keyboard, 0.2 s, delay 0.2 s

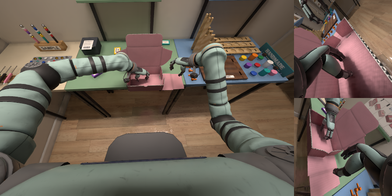R 165 427 383, -5 100 9, -70 -9 71, 44, tips 13 11 104, 17 68 105, 3 67 105. L -29 521 397, -2 100 7, -96 1 -28, 44, tips 13 -11 104, 17 -68 105, 3 -68 105. Base. Camera 545, 0 89 45, 100 -1 0

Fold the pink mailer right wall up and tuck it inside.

R> d12 f9 s13 i2 e11 j1 L> a1 f4 s1
